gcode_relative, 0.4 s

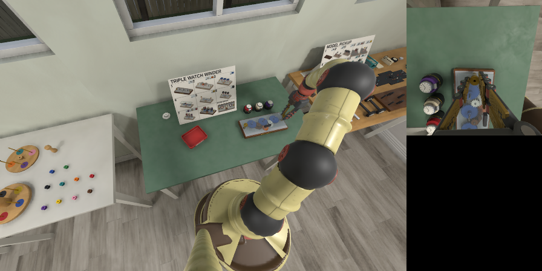R 568 -401 83, -1 1 -100, -98 -22 1, 23. Base. Camera 44 180 887, 47 -4 -88, -9 -100 0

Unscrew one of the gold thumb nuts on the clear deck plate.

G91 G1 X0.8 Y0.4 Z-0.8 A0.1 B-0.1 C3.1 S0.1
